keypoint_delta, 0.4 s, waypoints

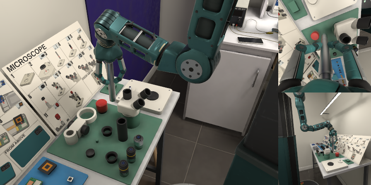R -109 498 696, 0 100 -1, 29 -1 -96, 18, tips 0 -17 152, 16 9 152, -15 9 152. Base. Camera 677, -1 63 78, 100 1 0

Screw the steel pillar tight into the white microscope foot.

R538511591504499488495500516t500521488i471483479m529484479 B500500500
